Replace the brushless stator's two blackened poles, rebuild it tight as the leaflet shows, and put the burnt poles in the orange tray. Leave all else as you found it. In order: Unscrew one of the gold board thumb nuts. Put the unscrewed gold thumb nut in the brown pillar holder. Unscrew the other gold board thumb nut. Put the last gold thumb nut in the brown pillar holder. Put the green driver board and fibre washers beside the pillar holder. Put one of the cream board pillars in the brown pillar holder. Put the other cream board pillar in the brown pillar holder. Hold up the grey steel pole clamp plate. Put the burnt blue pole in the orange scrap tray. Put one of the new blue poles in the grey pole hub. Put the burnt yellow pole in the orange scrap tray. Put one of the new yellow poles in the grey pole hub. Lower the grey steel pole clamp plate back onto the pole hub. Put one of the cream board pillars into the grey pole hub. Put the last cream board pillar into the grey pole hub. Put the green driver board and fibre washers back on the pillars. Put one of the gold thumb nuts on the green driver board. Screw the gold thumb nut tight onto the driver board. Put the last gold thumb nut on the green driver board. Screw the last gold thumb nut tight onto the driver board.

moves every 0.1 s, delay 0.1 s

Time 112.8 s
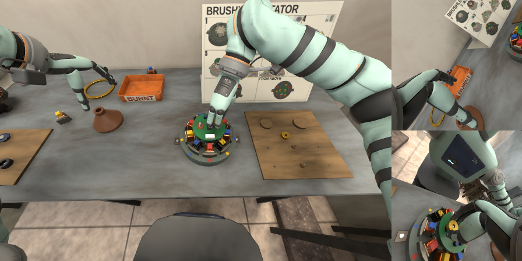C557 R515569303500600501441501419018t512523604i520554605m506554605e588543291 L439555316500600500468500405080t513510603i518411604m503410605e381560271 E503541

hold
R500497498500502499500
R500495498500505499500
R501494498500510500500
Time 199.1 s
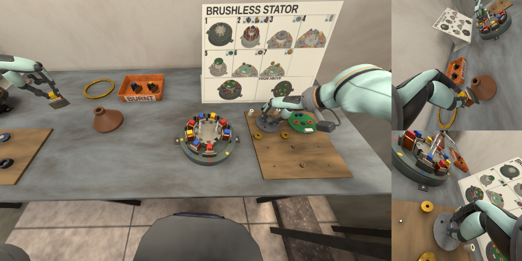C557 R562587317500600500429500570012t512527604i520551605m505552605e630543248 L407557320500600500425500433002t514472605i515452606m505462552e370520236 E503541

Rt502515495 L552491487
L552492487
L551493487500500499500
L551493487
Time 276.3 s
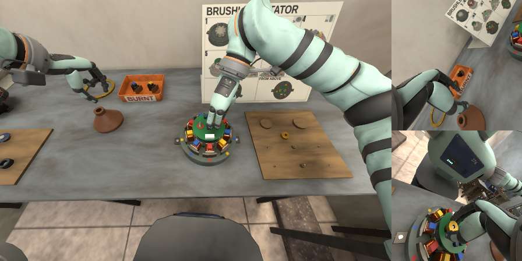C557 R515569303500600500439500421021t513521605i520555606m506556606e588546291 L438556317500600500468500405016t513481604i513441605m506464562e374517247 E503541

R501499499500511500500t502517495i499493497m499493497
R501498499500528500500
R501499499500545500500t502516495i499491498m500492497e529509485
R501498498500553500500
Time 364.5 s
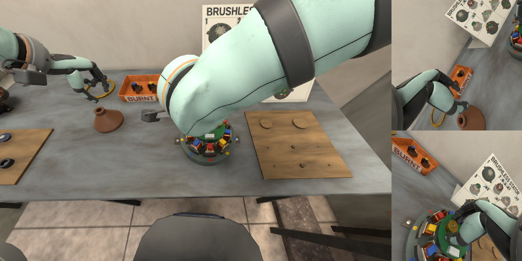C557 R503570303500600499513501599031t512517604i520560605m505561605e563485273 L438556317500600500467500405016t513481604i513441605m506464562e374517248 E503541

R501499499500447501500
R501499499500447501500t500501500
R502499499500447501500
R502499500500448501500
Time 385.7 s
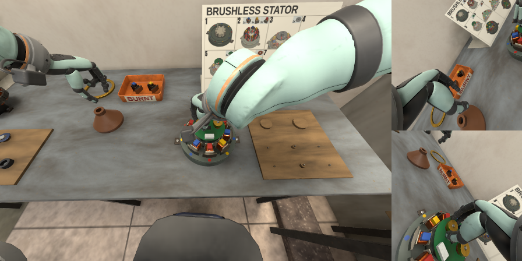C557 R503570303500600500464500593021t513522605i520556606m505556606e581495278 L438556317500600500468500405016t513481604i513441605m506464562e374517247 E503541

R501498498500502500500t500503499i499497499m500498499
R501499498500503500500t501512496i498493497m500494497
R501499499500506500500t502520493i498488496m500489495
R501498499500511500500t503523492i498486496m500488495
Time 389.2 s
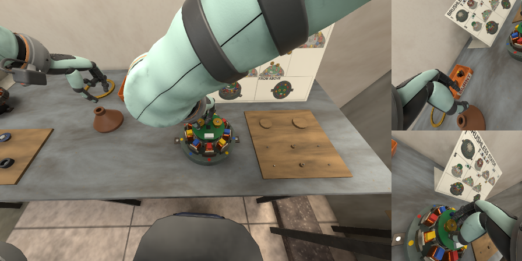C557 R504570303500600500568500574017t507523604i520556606m504550604e545482268 L438556317500600500468500405016t513481604i513441605m506464562e373517248 E503541

R498495500t503494500i500506500m500509500
R499487500t505492501i500506500m501513500
R504481499500498500500m501513500
R515481499500496500500t502497501m502506501
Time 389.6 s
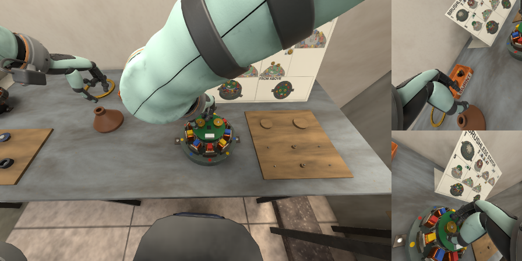C557 R504566303500600500567500574032t511517604i520562606m504561604e547479266 L438556317500600500468500405016t513481604i513441605m506464562e374517247 E503541

R527483500500492500500m501501501
R541487500500487500500t500501500m501498500
R550490501500483500500
R554493502500480500500m500499500
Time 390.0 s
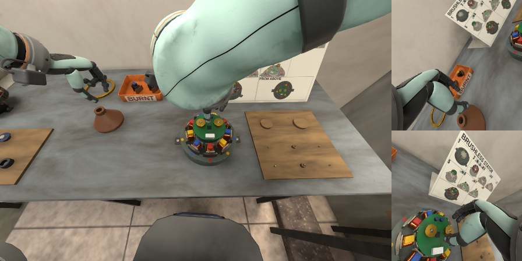C557 R517560304500600500555500584036t512515605i520563606m506564605e570478264 L438556317500600500467500405016t513481604i513441605m506464562e374517248 E503541

R555495501500478500500e583525490
R555496501500478499500e583535483
R555497501500478499500
R555498501500478500500
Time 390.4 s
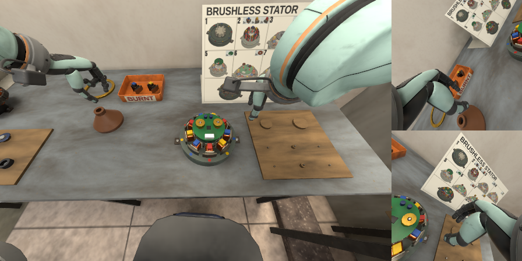C557 R538559304499600500528500596035t512515605i520563606m506563605e598487258 L438556317500600500467500405016t513481604i513441605m506464562e373517247 E503541

R554498501500480500500
R550498501500483499500
R543498501501487499500
R530499500500492499500
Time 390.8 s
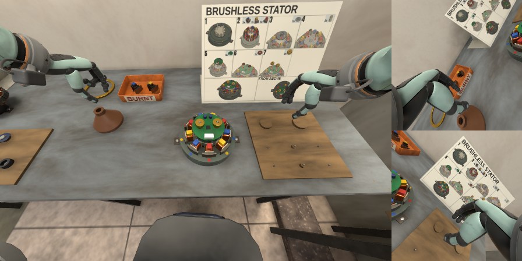C557 R563558305499600500495500600035t512515605i520563606m505563605e626511235 L438556317500600500467500405016t513481604i513441605m506464562e373517247 E503541

R517499500500496499500
R507498500
hold
hold
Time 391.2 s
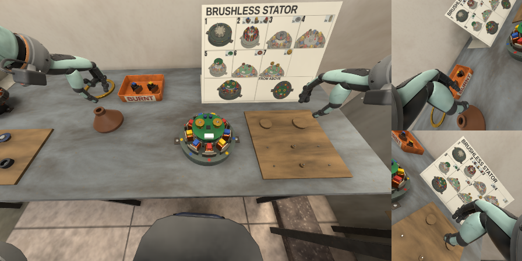C557 R570558306500600500489500599035t512515605i520563606m505563605e628514231 L438556317500600500468500405016t513481604i513441605m506464562e373517247 E503541

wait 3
R499498499
hold
R499498499
hold
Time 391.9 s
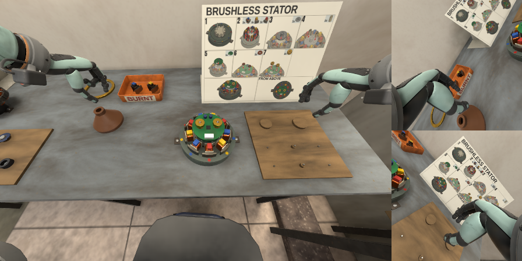C557 R570558306500600500490500599035t512515605i520563606m505563605e628514232 L438556317500600500468500405016t513481604i513441605m506464562e373517247 E503541

hold
hold
hold
hold
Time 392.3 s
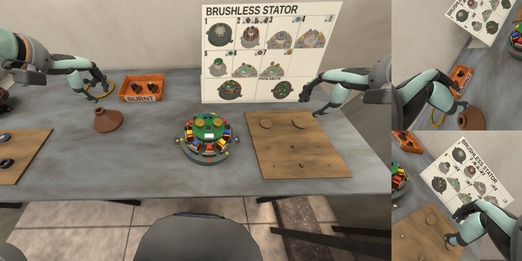C557 R570558306500600500490500599035t512515605i520563606m505563605e628514232 L438556317500600500468500405016t513481604i513441605m506464562e373517248 E503541

hold
hold
hold
hold
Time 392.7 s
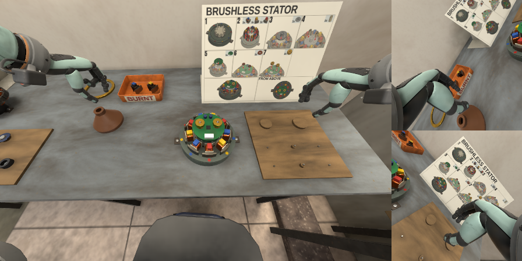C557 R570558306500600500490500599035t512515605i520563606m505563605e628514232 L438556317500600500468500405016t513481604i513441605m506464562e373517247 E503541

done
